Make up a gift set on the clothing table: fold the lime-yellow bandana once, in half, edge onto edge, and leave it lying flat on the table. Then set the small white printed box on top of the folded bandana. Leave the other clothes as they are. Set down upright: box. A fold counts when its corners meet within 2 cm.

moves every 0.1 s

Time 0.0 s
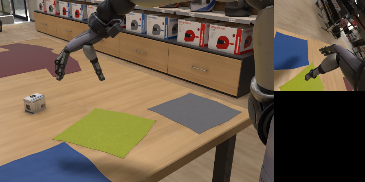C522 R467560415500600500400500506081t513490603i518589604m503590605r489590602e557506385

R500499499t500501500i500499500m500499500r500499500
R504502504500501500500t500509501i500491501m500491500r500491500e500501497
R510507513500502500500t500511501i500486501m500488500r500488500e500501495
R519513524500504500500t500514501i500487501m500488500r500489500e501501493
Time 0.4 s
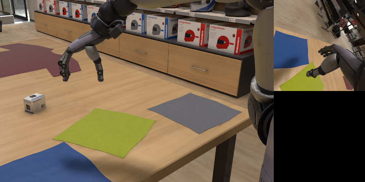C522 R468561417500600500400500507067t513499604i518577605m503580605r490580602e557506384

R526518534500506500500t500512500i500488500m500488500r500488500e502500496
R532522540500507500500t500512500i500489500m500488500r500488500e502500500
R534524544500508500500t500512500i500490500m500488500r500488500e502498505
R535524545500508500500t500502500i500499500m500499500r500494500e502497511
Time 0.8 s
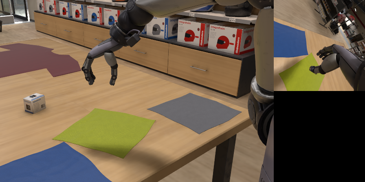C522 R478568431500600499401500515039t513513605i518564606m503566605r490566602e557506384

R536525546501508500500t500506499i500497499m500499499r500494500e502496516
R536525546501508500500t500502500i500496500m500495500e502496521
R536526545501508499500t500504500m500495500e502496525
R535526545500508499500t500503500m500495500e501497528
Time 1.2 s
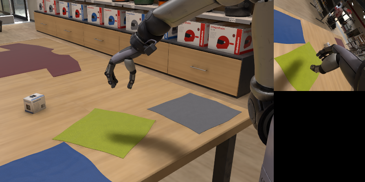C522 R490577447500600500403500524033t513516604i518561606m503562605r490562602e558505391

R535527545500508499500t500504500i500498500m500499500e494500526
R534529544500508500500t500508499i500495499m500498500e486503523
R534531543501508500500t500500501i500500499m500499500e480506522
R531535540501508500500t500498500i500501500e475509523
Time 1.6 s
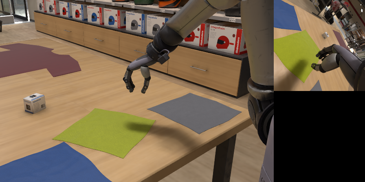C522 R501587462500600499405500533026t513520605i518559605m503561605r490561602e555505400

R528540536501508499500e470513526
R521542528501507499500e469516525
R514542517501505500500e475515524
R507537508501503500500e485511522
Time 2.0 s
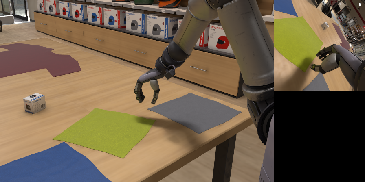C522 R508601471500600500408500540030t513518604i518560605m503561605r490561602e546510408

R503529502
R501519500
hold
hold
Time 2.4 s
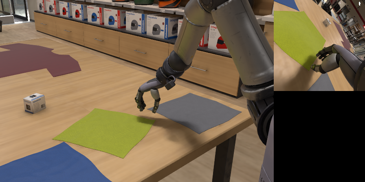C522 R509608472500600500408500540030t513518604i518560605m503561605r490561602e544512413

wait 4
R500498498
hold
hold
hold
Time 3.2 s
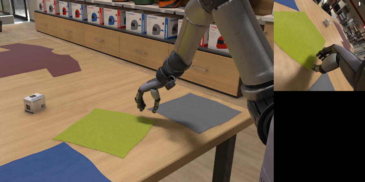C522 R509607471500600500408500540030t513518604i518560605m503561605r490561602e544512413

R500500499
R500504500
R501510500
R501516501
R501520501
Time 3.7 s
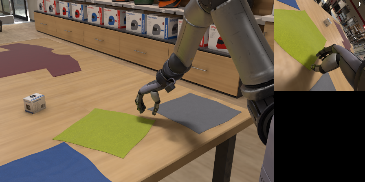C522 R509610472500600500408500540030t513518604i518560605m503561605r490561602e543512415

R501520501
R501517500
R500512499
R500508499
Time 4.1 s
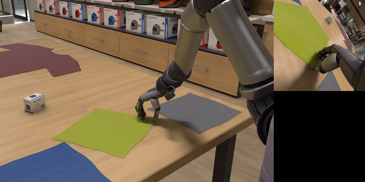C522 R509616472500600500408500540030t513518604i518560605m503561605r490561602e542515420

hold
Ri500501500
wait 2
R499502499t500504500i500496500m500496500r500495500
hold
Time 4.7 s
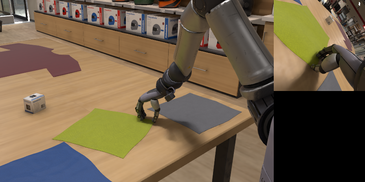C522 R509617472500600501408500540027t512519604i518559605m503558605r490559602e541515420

R498502500t500504500i500496500m500496500r500494500
R498502500t500504500i500495500m500496500r500494500
R497502500t500504500m500496500r500494500
R497502500t500504500i500495500m500496500r500494500
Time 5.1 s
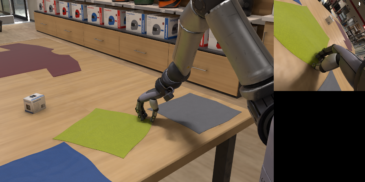C522 R508616472500600500408500540018t512523604i517554605m503554605r490552602e541515420

R497502500t500504500i500495500m500496500r500494500
R498502501t500504500i500495500m500496500r500494500
R498502501t500505500i500495500m500496500r500494500
R498502500t500505500i500495500m500496500r500494500
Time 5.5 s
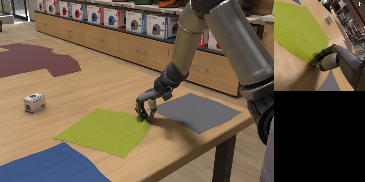C522 R507616473500600500408500540009t512527605i518548605m503549605r489544603e541516420

R498502500t500505500i500495500m500496501r500494500
R498502500t500505500i500494500m500496501r500495499
R498502500t500506500i500494499m500495500
R498502500t500506500i500494499m500495500
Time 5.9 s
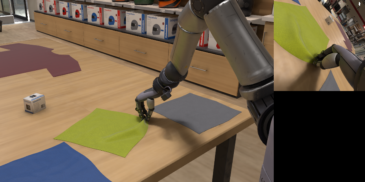C522 R506616473500600500408500540000t512530605i518543606m503544606r489539602e541516421

R498502500i500495499m500495500r500499500
Rt500502499m500494499
R499498500t501510497m500497498
R499492500t501515496i499494498m500497498
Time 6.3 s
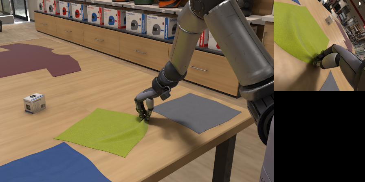C522 R506616473500600500408500540000t512530606i518542605m503541606r489538602e540516420

R497484501t502517495i499493497
R494477502
R491476503m501496498
R490480504
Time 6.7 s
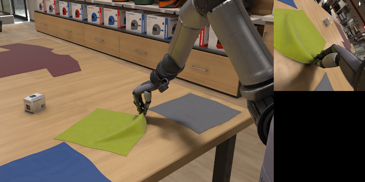C522 R504610474500600500408500540000t512531606i518543606m503542606r489538602e542514417

R492486503
hold
hold
hold
hold
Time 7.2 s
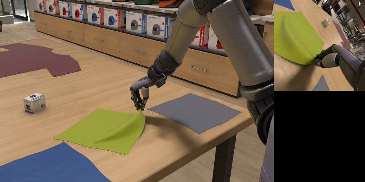C522 R502607475500600500408500540000t512531606i518543606m503543606r489538602e541514416

R495492502
R488483506
R478475511
R469473515e482510493
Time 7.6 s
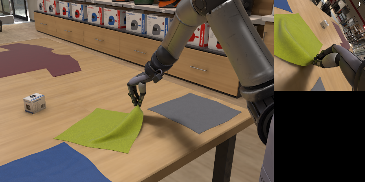C522 R499603477500600500408500540000t512531606i518543606m503543606r489538602e540514414

R461480519e476517500
R456490521e473523508
R454504522e473528517
R456516522e474531522
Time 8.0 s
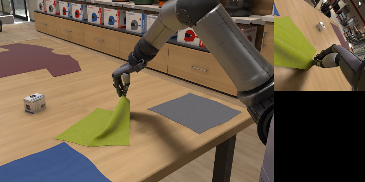C522 R485598484501600500408500540000t512531606i518543606m503543606r489538602e531521415

R461527519e477533524
R467533516e480533524
R474533512e485530521
R481530509e489525517
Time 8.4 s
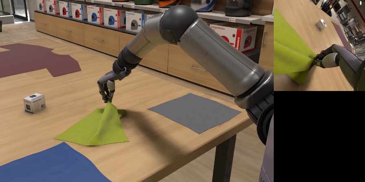C522 R473608490501600500408501540000t512531606i518543606m503543606r489538602e524532423

R488523506e492519512
R493516504
hold
R499503500
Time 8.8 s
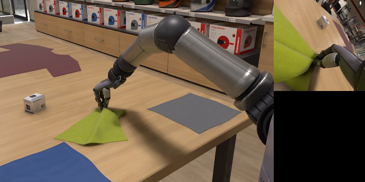C522 R469615492500600500408500540000t512531606i518543606m503543606r489538602e522537426

hold
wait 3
R501499499
Rt501514495i499493497m500497498r500501500
R500499499t501506497i499500499m500503499r499508501
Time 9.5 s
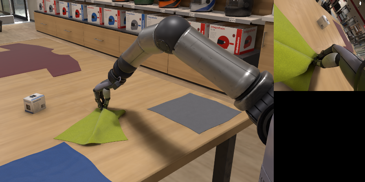C522 R469615492500600500408500540000t512532606i518543606m503543606r489539602e522537426

R499499500t500496499i500511501m500510500r500512501
R498499500t500491499i499513500m501512499r500517501
R498497500t500490500i500512500r500511500
R498493500i500505499m500505500r500507499
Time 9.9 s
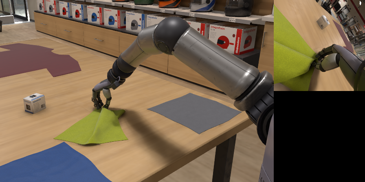C522 R468615492500600500408500540018t512524604i518555605m504555605r489555603e522538426

R499487500t500498500
R500478500
R503471494500501500500
R508467482500504500500
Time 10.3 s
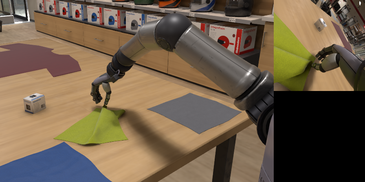C522 R468608491500600500409500541020t512523604i518556605m503556605r489557602e522535425

R514469468500506500500
R520477456500507500500e510469454
R523486448500507500500e512471450
R525493445500507500500e513475448
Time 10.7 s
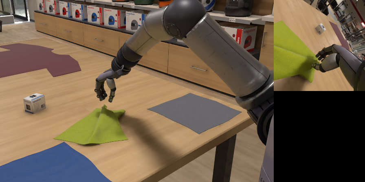C522 R475601477500600500412499548020t512523604i518556605m503556605r489557602e526525411

R525497444500507500500
R525499444500508499500
R525501444500508499500e522483453
R526503444499508499500e531480463
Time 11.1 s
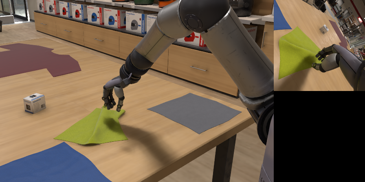C522 R483601459500600501417499556020t512523604i518556605m503556605r489557602e532518394

R524505448499507500500e537478477
R521507455499506500500e536479489
R516510465500504500500e525486496
R509514478e511493502
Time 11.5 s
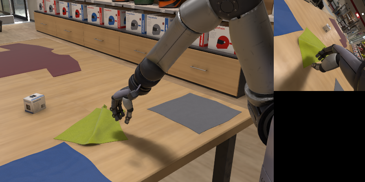C522 R489604444499600500421499561020t512523604i518556605m503556605r489557602e543511388

R505514489e501499505
Re498500505
hold
hold
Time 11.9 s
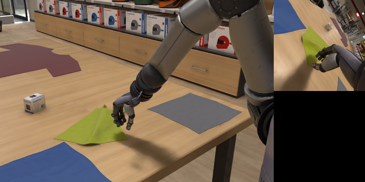C522 R490607443500600500421500561020t512523604i518556605m503556605r489557602e543511389

hold
hold
R500505500
R500511502
R500517503500499499500
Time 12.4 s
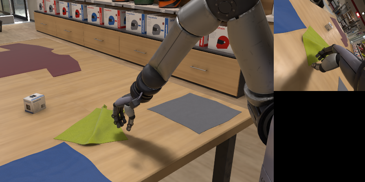C522 R490608443500600500421500561020t512523604i518556605m503556605r489557602e541512388

R499521503e476517495
R499520502500498500500e479516497
R500517501e483514498
R500512500e489508500
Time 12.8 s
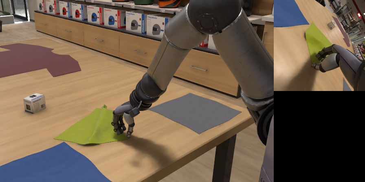C522 R490615444500600500420500560020t512523604i518556605m503556605r489557602e534518387

R501508499e494504502
Re498501503
hold
hold
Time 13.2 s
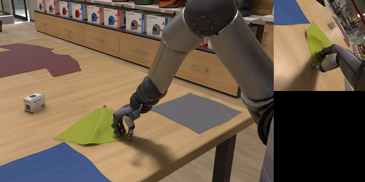C522 R490617444500600500420500560020t512523604i518556605m503556605r489557602e533519387

Rt500499500
Ri500500501
hold
Rt500504500i500496500m500496500r500495500
R500502500i500494500
R499503500t500504500m500495500r500495500
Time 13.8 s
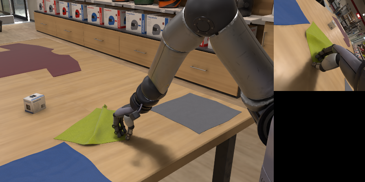C522 R490616444499600500420499560013t513526604i518552606m503552605r489552602e533519387

R499502501t500504500i500495500m500496500r500495500
R499503500t500504500i500494500m500496500r500495500
R499503500t500504500i500494500m500496500r500495500
R499503500t500504500i500494499m500496500r501495500
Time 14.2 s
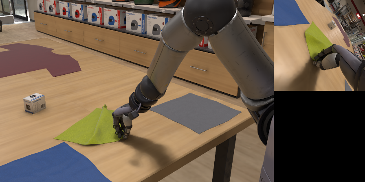C522 R489616445499600500420499560004t513530604i518546606m503548605r489547602e533519388

R499503500t500504500i500493499m500495500r501495500
R499503501t500504500m500495500r500495500
R499503501t500505500i500495499m500495500r500495500
R499503501t500507499i500495498m500495500r500495500
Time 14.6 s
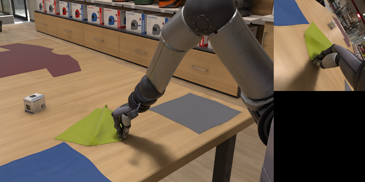C522 R489616445500600500420500560000t513531606i518543606m503542605r489541602e533518389

R499503501t500508499m500495500
R498500501i499497499m500499500
R498495500t500511497i499495498m501499499
R497489500t501515495i498492497m501497498
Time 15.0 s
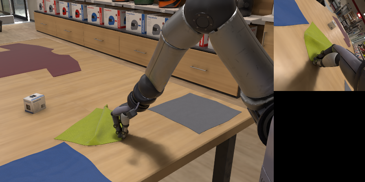C522 R488616446500600500420500560000t513532606i519542606m503541606r490538602e533518390

R495481499t501515495i498491497
R493477499t501515495
R490477499
R490482500
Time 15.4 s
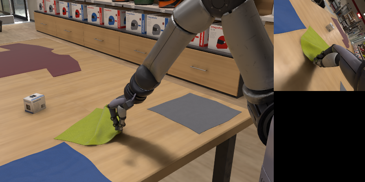C522 R486609445500600500420500560000t512533606i517542606m504541606r490538602e541512397

R493489500
hold
hold
hold
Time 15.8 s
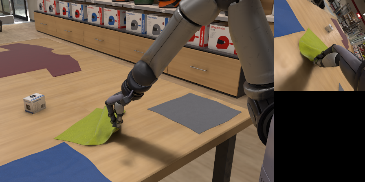C522 R484607446500600500420500560000t512533606i517542606m504541606r490538602e547509406

hold
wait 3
R501500499
hold
hold
